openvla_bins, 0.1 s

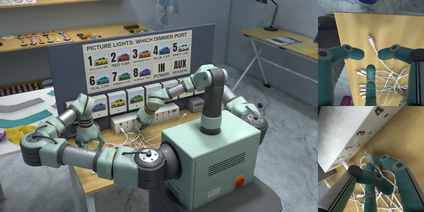R -109 110 1674, -42 60 68, 56 76 -32, 21, tips 0 27 98, 8 9 148, -15 6 151. L -294 206 1353, 0 88 47, -87 -24 44, 28, tips 0 22 132, 19 -11 132, -19 -11 133. Base. Camera 924, 0 -88 -47

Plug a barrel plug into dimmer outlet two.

128 128 128 128 128 128 11 128 128 128 128 128 128 128 128 128 128 128 128 128 128 128 51 128 128 128 128 128 128 128 128 128 128 128 128
